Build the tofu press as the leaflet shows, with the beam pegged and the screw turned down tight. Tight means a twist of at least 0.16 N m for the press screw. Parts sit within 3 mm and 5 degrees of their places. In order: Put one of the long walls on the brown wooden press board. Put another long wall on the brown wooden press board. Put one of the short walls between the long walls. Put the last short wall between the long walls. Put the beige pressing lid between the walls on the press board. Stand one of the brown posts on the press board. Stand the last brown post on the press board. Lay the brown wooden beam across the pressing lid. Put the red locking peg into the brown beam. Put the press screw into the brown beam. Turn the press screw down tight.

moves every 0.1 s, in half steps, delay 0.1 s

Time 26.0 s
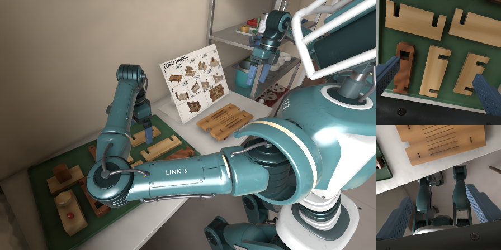C540 R565591425485598487577520561076e637565461 L460618379500600501435499576110e464585308

R420516488478496528500
R421514487478496528500e478546506
R419514486479496530500e474552504
R418514488479496530500e471552503
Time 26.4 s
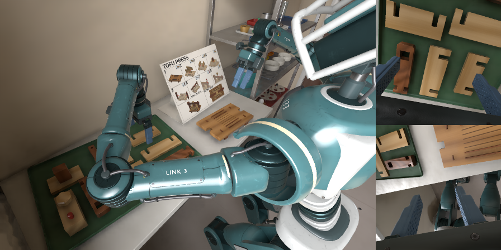C540 R549594421467590470569544557051e632573462 L460618379500600501435499576110e464585308

R418514488478498528500
R421516487478498526500
R433512489482498523500
R451508493488498519500
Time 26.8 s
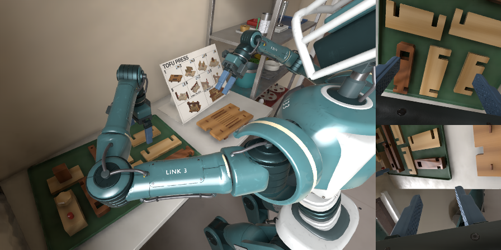C540 R531597418452576456557565550051e626583462 L460618379500600501435499576110e464585308

R474504496493500512500
hold
hold
hold
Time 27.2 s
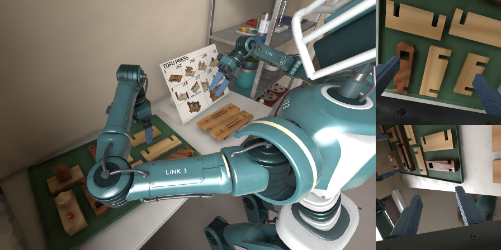C540 R527598418447570453553571547051e623588461 L460618379500600501435499576110e464585308

L508522508500500500472
L516546518
L527570529498502499500
L533580535
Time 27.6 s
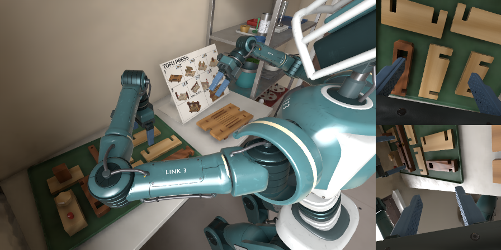C540 R527598418447570453553571547051e623588461 L462624382500600501435499576091e464587309

L533584531500502500500
L526578526
L518568518
L514558514
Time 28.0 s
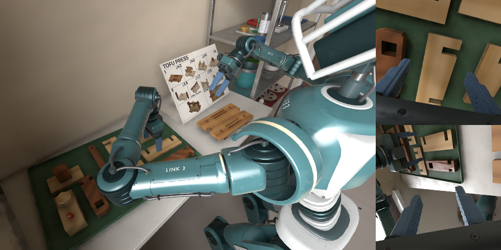C540 R527598418447570453553571547051e623588461 L469642388500600500436500577082e465594314

L510550508500502500500
L503540503
L500530500
L500522500
